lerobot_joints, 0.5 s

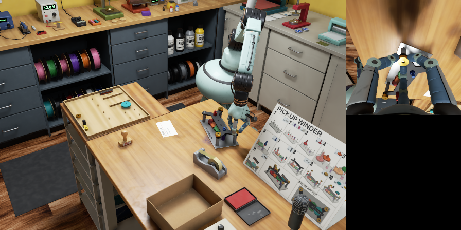R joints 71 44 77 10 57 69, 176 -566 883, -1 1 -100, -82 -58 0, 22, tips 0 -19 148, 16 10 148, -17 10 148. Torso joints 233. Base. Camera 532 -1816 1824, -40 73 -56, 87 49 1
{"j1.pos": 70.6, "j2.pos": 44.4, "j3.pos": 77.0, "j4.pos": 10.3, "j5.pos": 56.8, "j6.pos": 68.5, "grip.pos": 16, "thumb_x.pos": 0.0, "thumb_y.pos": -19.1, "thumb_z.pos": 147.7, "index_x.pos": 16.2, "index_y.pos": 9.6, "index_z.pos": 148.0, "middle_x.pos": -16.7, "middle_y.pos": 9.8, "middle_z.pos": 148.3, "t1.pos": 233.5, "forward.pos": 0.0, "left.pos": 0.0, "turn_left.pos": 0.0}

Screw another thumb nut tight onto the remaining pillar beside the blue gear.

{"j1.pos": 70.6, "j2.pos": 44.5, "j3.pos": 77.1, "j4.pos": 10.3, "j5.pos": 56.7, "j6.pos": 68.5, "grip.pos": 4, "thumb_x.pos": 0.0, "thumb_y.pos": -2.9, "thumb_z.pos": 137.7, "index_x.pos": -4.0, "index_y.pos": -2.5, "index_z.pos": 133.0, "middle_x.pos": 4.5, "middle_y.pos": -3.2, "middle_z.pos": 133.1, "t1.pos": 233.4, "forward.pos": 0.0, "left.pos": 0.0, "turn_left.pos": 0.0}
